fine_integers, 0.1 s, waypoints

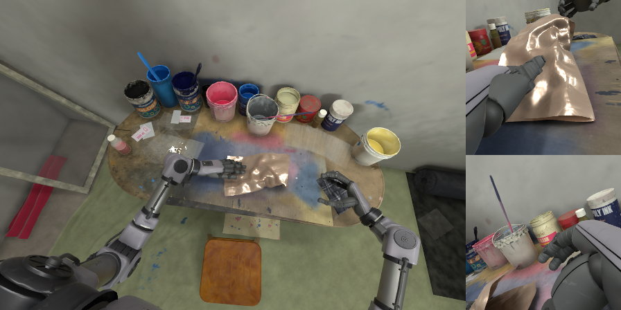R 500 -185 619, -10 91 -39, 97 18 17, 70, tips 15 4 124, 24 89 125, 5 89 125, -15 90 122, -37 90 109. L 401 151 495, -15 -50 -85, -75 62 -23, 28, tips 56 -104 74, 30 -141 100, 5 -154 102, -20 -145 98, -44 -122 85. Base. Camera 215 26 1248, 38 18 -91, 42 -91 0
49958,-18507,61858,-12724,-17184,-10383,7002,1478,400,12429,2432,8880,12525,500,8923,12498,-1461,8974,12177,-3702,8966,10886,40123,15111,49540,10917,-24927,5909,2829,5610,-10395,7410,2996,-14074,10030,500,-15375,10154,-2010,-14470,9754,-4428,-12205,8522,0,0,0

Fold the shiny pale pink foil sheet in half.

50378,-19415,60358,-10473,-21217,-9894,6932,1489,409,12431,2439,8897,12524,500,8939,12500,-1454,8991,12177,-3681,8968,10892,40007,15009,49349,10869,-24790,5725,2894,5597,-10402,7407,3010,-14379,9609,500,-15369,10162,-2005,-14420,9804,-4359,-12040,8766,27,-27,9
